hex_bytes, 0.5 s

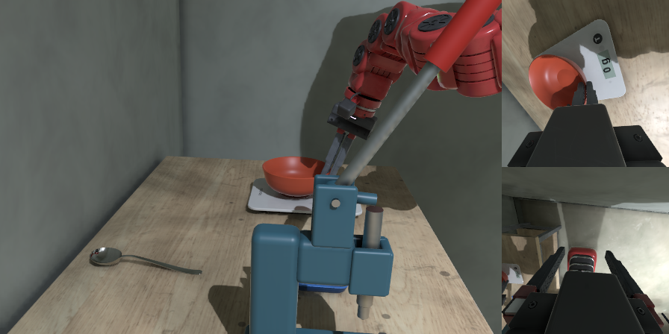R 666 55 1215, 0 100 0, 99 0 -10, 80. L 160 313 892, -30 95 10, 87 31 -39, 4. Camera 384, 1 32 95, 100 -2 0

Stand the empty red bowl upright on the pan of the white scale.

8008008008008008000007FF80580C8008008009A5
